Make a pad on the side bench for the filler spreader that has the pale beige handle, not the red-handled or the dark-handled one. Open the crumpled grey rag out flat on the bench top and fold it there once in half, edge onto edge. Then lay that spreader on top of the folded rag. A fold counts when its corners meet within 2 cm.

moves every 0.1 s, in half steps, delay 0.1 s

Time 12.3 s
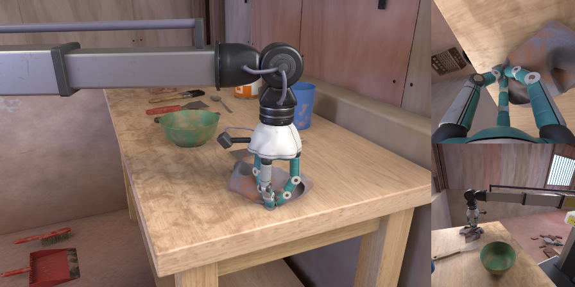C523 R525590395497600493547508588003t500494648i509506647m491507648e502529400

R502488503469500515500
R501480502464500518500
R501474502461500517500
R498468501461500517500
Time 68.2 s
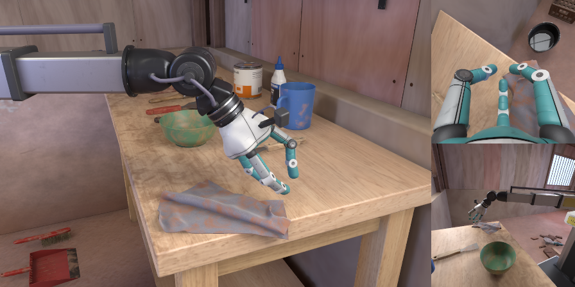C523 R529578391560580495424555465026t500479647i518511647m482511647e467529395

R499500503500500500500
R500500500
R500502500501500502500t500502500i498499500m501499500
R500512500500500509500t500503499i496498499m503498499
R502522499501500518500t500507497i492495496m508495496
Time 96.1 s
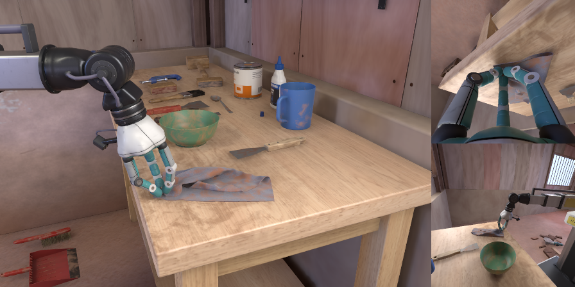C523 R471588405526597502569480570002t500491648i508504647m493505648e430529404

hold
Rt500510495m511493493
Rt500504496i496498496m505496495
Rt500493498i506504499m494503498
Rt500485499i512508500m486507499
Rt500484500i514508501m485508500
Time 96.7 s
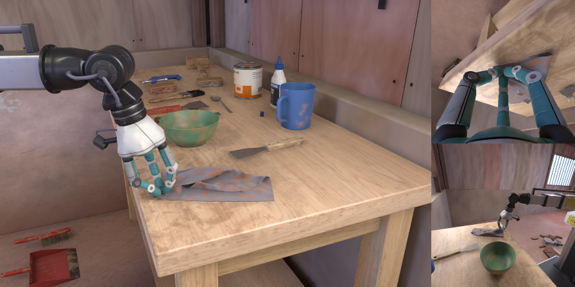C523 R471588405526597502569480570013t500484646i513507646m489507646e430529404

Rt500491500i509505501
Rm495503500
hold
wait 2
R500496500500500491500t500499500i501501500
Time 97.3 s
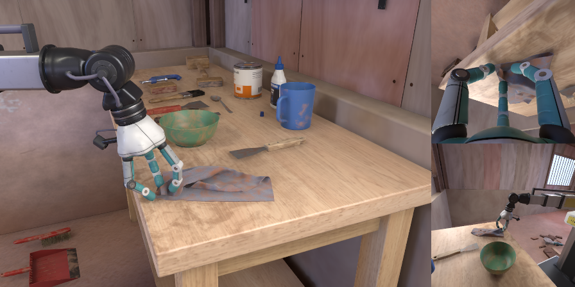C523 R471588405526597502569480570034t500475646i522512647m478513646e430529404

R497490499499500482500
R496482500501500474500
R497476499500500468500
R496470500497502467500
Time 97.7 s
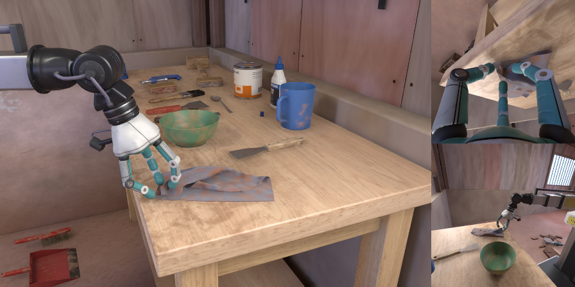C523 R471585405539592503566470569035t500474646i522513647m478513646e420529404

R489466501496502465500
R474462503495502466500
R458462503493502467500
R454470503495500475500
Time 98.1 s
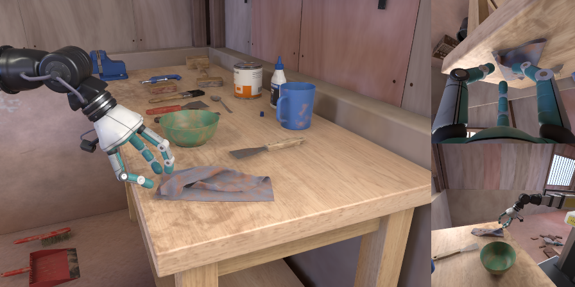C523 R468578405560580499558457570035t500474646i522513647m478513646e403529406

R461482504497500486500
R478492501499500494500
hold
R500500500
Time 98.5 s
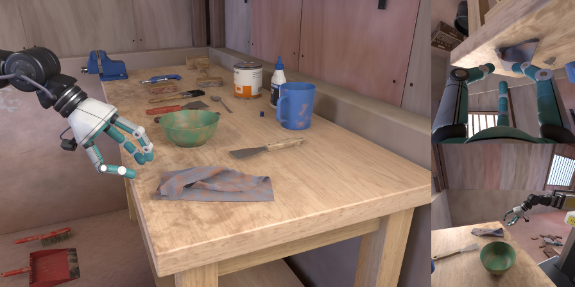C523 R461574405567574497554454571035t500474646i522513647m478513646e395529407

hold
R502500503503502501500
R515504514508506502500t500503499i495497498m504497498
R531510531516512507500t500501500i499499500m501500500
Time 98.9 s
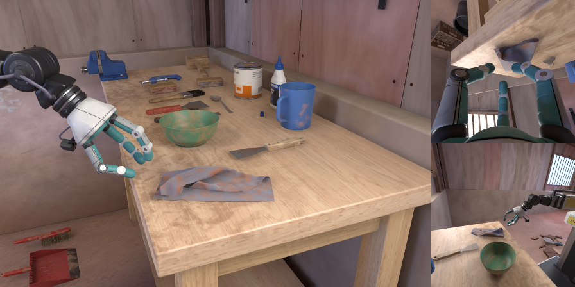C523 R462574406567574498554453569035t500474646i522513647m478513646e396529408

R547514542522516511500t500503499i497498499m503498499
R555516549525520511500t500499501i502501501m498501501
R558516554526522513500
R557516553524522514500m498501501
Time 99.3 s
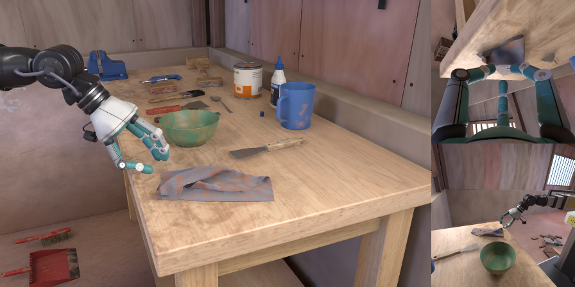C523 R472577415561579502566448554032t500476646i521512646m480512646e411529414

R547512542514514513500
R532508528505504509500
R515504514
hold
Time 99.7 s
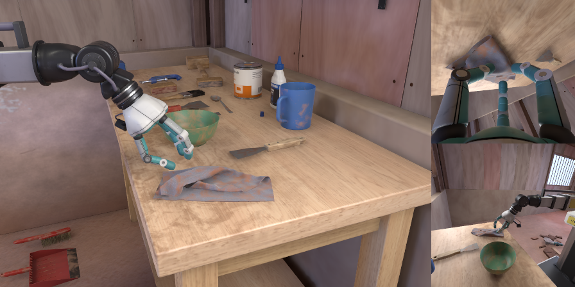C523 R480580423555583504574449543034t500475647i522513647m478512647e422528419

hold
hold
R500512500499500510500
R503524501498500522500
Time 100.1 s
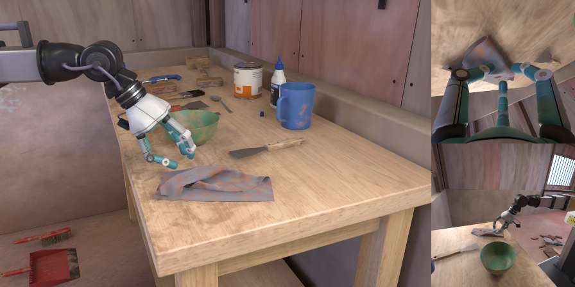C523 R480581423553585504576451544034t500475647i522513647m478512647e423528419

R505532502499500531500
R504532500497500536500
R503528498497500539500
R504524500497500539500
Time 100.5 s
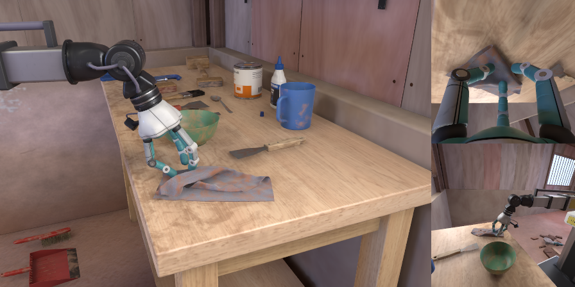C523 R481587423530595502585472544034t500475647i522513647m478512647e437529420

R503518501497500539500
R503512501498500538500
R503508501499500531500
R503504501498500522500
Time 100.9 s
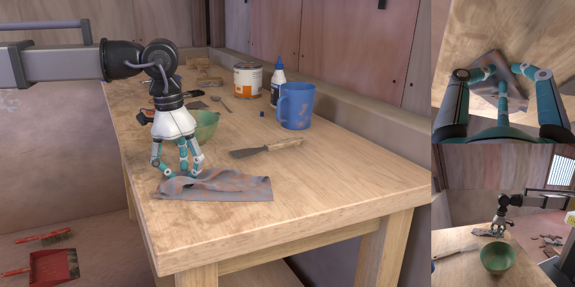C523 R480590423505600500589495545032t500478646i522513647m478512647e452529421

R501502502500500512500t500496501
R501500502t500496501
Rt500496501
hold
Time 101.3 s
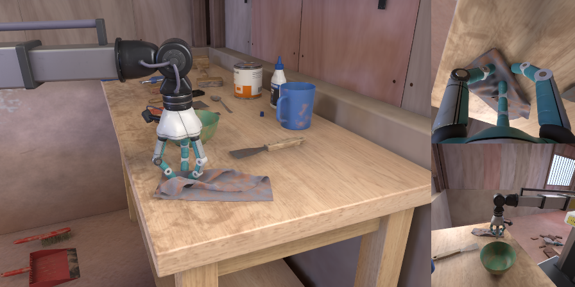C523 R481590423500600500589500545034t500475646i522513647m478512646e456529421

Rm500501501
R502500499t500498501
R516500491500502500500
R532500484
R551502476500504500500t500499501m499502502
R559500471502506499500m498502502
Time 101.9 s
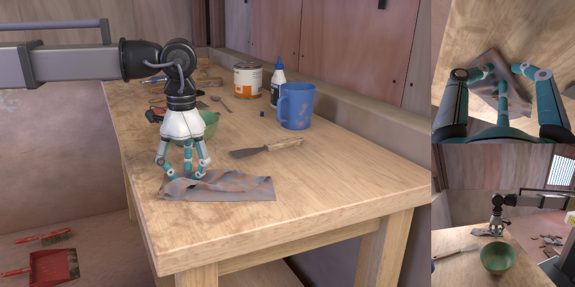C523 R485590421499600500590501544033t500473647i522513647m480511646e462529419

R565500468501508497500m497503502
R565502465501510497500m496503502
R564502466499512498500t500501500
R563502465499512498500m495503502
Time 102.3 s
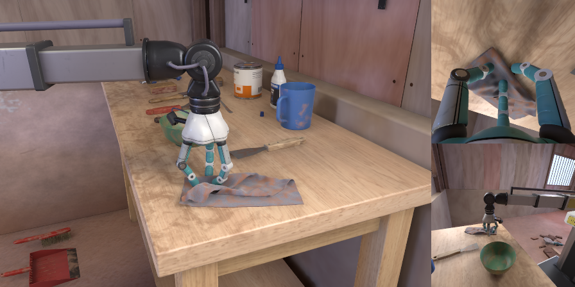C523 R497590415499600500593501538033t500473647i522513647m481511646e474529413

R564502464501516497500t500501500m494504502
R563502462501520497500t500501500
R563502462501524497500m493504502
R561502458501528497500
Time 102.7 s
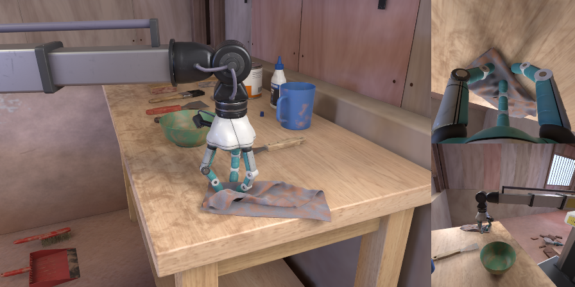C523 R510590408499600500597501526033t500474647i522513647m480512646e487529406

R561502457501534497500t500501499
R558502456499540498500m494504502
R551500455499546498500m494504503
R543500455501548497500
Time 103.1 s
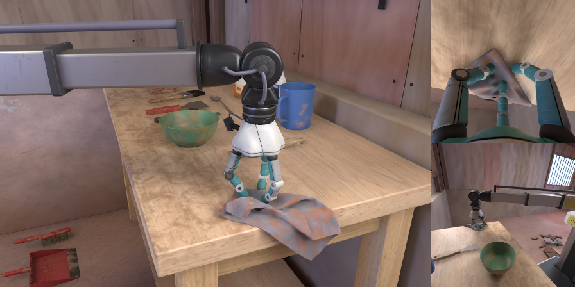C523 R521590399499600500600501500033t500475646i522513647m479512646e498529399

R532500463501540497500
R521502477500530500500m494504502
R509502488500516500500
hold
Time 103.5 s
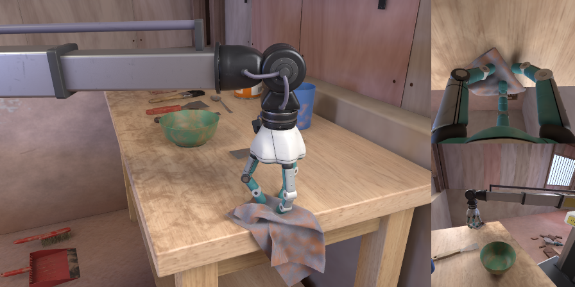C523 R527590393499600500597501474033t500475646i522513647m479512646e503529394

Rm493505503
hold
hold
Rm493505503
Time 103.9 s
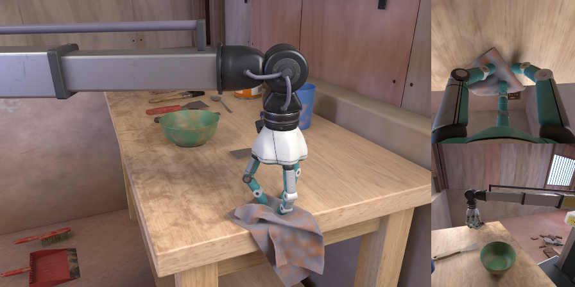C523 R527590393499600500596501473033t500475646i522513647m479512646e502529394

hold
hold
hold
hold
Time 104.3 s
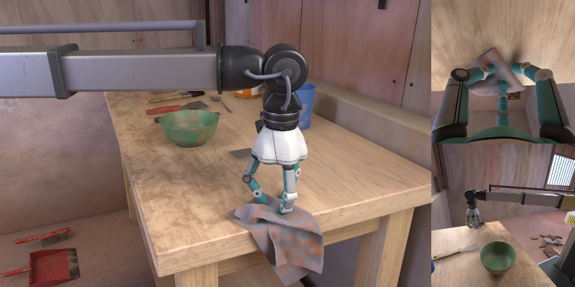C523 R527590393499600500596501473033t500475646i522513647m479512646e502529394

hold
hold
hold
hold
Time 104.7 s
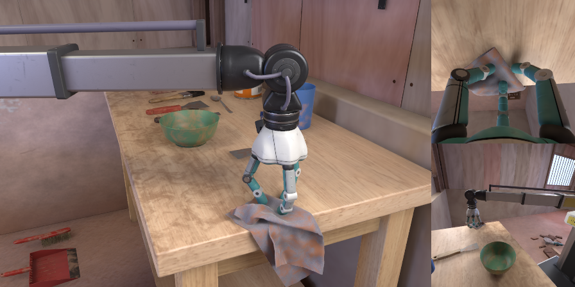C523 R527590393499600500596501473033t500475646i522513647m479512646e502529394

hold
hold
Rm492505504
hold
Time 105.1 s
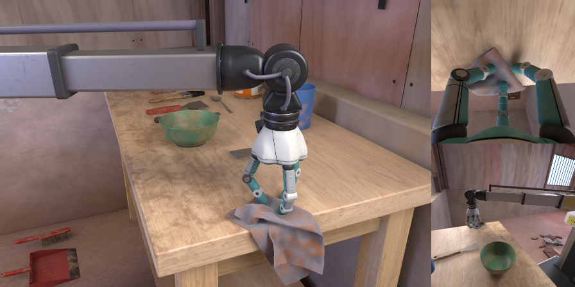C523 R527590393499600500596501473033t500475646i522513647m479512646e502529394

hold
hold
R501502497498500488500
R501500497496500477500
